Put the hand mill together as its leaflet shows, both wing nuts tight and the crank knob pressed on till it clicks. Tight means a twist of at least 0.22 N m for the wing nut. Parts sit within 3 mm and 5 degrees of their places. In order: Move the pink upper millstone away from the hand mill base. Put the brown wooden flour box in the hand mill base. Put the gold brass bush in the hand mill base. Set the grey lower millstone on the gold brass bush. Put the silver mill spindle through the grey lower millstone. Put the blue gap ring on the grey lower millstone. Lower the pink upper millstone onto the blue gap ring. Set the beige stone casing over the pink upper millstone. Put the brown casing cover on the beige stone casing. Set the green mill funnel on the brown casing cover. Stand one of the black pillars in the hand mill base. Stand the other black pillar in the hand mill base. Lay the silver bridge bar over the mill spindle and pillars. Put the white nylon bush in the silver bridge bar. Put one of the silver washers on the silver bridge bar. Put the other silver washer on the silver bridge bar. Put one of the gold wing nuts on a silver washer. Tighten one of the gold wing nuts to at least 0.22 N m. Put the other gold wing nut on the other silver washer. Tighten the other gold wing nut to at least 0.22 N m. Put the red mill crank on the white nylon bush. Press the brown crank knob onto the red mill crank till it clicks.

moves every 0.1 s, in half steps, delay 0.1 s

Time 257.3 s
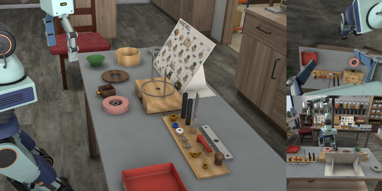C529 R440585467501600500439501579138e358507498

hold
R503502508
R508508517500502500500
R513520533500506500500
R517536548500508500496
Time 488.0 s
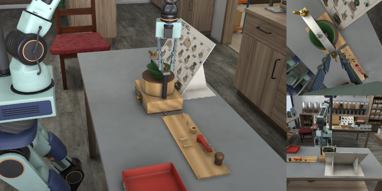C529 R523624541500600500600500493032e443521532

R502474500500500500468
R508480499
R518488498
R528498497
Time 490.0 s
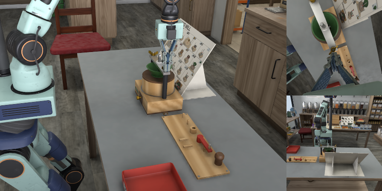C529 R522624535500600500598500518000e444520527

R476500523500474502500
R481502532500474502500
R484500536500474500500
R498498538500474500500
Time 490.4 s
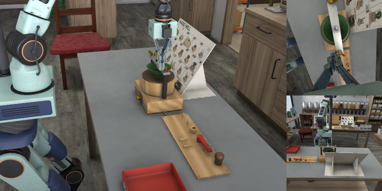C529 R516624539500600499593500537000e440517526

R514498535500474500500
R525500530500474500500
R531500523500474500500
R535502512500474500500
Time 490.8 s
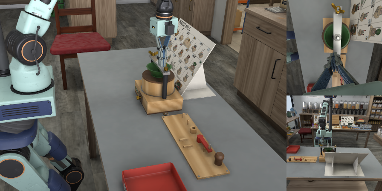C529 R519624546500600499584500554000e441519528

R536502500502474500500
R531500487502474500500
R528498477500474500500
R525500469500474498500
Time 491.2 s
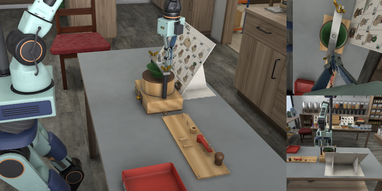C529 R526624545499600500572501570000e447522528

R518500464500474498500
R500500464500474500500
R487500467500474500500
R479502468500474500500
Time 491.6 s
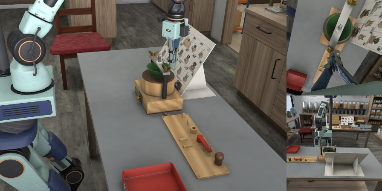C529 R528624538500600500556500583000e450522525

R473502471498474500500
R467500487498474500500
R465498508500474500500
R461500516500474500500
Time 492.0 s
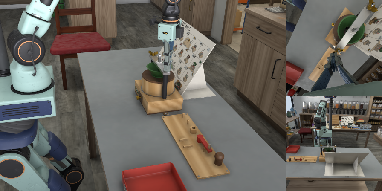C529 R522624534501600499537500593000e444518520

R464500520500474502500
R479500528500474502500
R496500535500476500500
R500500540500474500500
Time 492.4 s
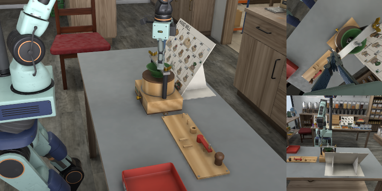C529 R517624538501600499521500598000e442516520

R505500546500474500500
R519500532500474500500
R532502517500474500500
R539502506502474500500
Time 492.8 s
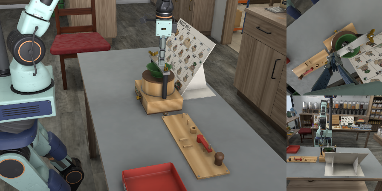C529 R520624545500600499501501600000e444518522

R539502504502474500500
R535500488500474500500
R528500475500474498500
R521498468500474498500
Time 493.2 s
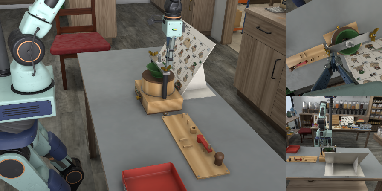C529 R527624544500600499481501598000e450522523

R512498465500474500500
R502500462500476500500
R490502465500476500500
R477502474500474500500
